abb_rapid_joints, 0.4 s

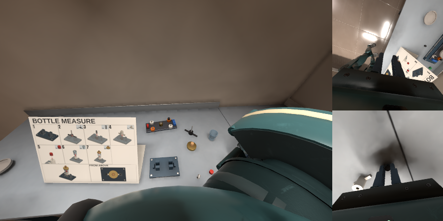R joints 82 129 -127 118 -109 51 -142, 88 -524 17, -1 -1 -100, -69 -72 2, 16. L joints 127 66 -113 93 -75 100 93, 441 396 335, -1 0 -100, 93 -38 -1, 24. Torso joints 482. Base. Head -35 41. Camera 98 -48 568, 62 -43 -66, -57 -82 0
T_ROB_R: MoveAbsJ [81.8,129.2,-126.6,118.3,-109.3,50.8,-141.6], vmax, fine, tool0;
T_ROB_R: g_MoveTo 15.7;
T_ROB_L: MoveAbsJ [126.8,66.2,-113.2,93.4,-74.9,100.5,93.4], vmax, fine, tool0;
T_ROB_L: g_MoveTo 23.8;
Set_torso [482.2];
Set_base [0.0,0.0,0.0];
Set_head [-35.0,41.1];

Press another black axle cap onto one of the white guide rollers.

T_ROB_R: MoveAbsJ [82.1,130.9,-124.5,119.5,-108.5,53.2,-142.7], vmax, fine, tool0;
T_ROB_R: g_MoveTo 7.7;
T_ROB_L: MoveAbsJ [126.6,66.5,-113.3,93.7,-75.1,100.1,93.4], vmax, fine, tool0;
Set_torso [485.3];
Set_base [0.0,0.1,0.0];
